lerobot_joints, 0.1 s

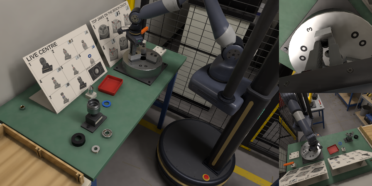R joints -33 48 72 0 60 -43, 501 292 135, 0 0 -100, 97 -23 0, 14. Torso joints 529. Base. Camera -291 1123 863, 47 -57 -67, -70 -71 11
{"j1.pos": -33.4, "j2.pos": 47.7, "j3.pos": 71.9, "j4.pos": 0.0, "j5.pos": 60.2, "j6.pos": -43.2, "grip.pos": 13, "t1.pos": 528.6, "forward.pos": 0.0, "left.pos": 0.0, "turn_left.pos": 0.0}

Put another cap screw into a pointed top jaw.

{"j1.pos": -33.4, "j2.pos": 47.6, "j3.pos": 72.0, "j4.pos": 0.0, "j5.pos": 60.2, "j6.pos": -43.2, "grip.pos": 22, "t1.pos": 528.6, "forward.pos": 0.1, "left.pos": -0.2, "turn_left.pos": 0.0}
